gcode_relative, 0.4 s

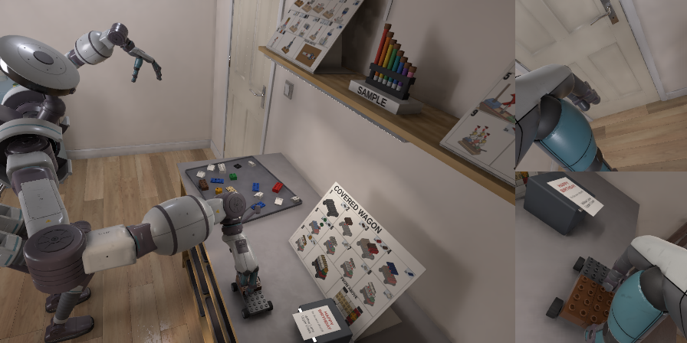R 616 -744 53, 2 -2 -100, -10 -99 2, 32, tips 21 22 153, 22 94 154, 9 55 79. L 596 485 329, 0 0 -100, -98 -18 0, 119, tips 21 14 152, 30 -130 154, 6 -130 154. Camera 269 -1279 866, 46 71 -53, 87 -47 11

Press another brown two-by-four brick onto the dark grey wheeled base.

T1 G91 G1 X0.4 Y0.0 Z14.8 A-0.1 B0.1 C0.0 S16.4
T2 G91 G1 X-0.3 Y0.4 Z0.0
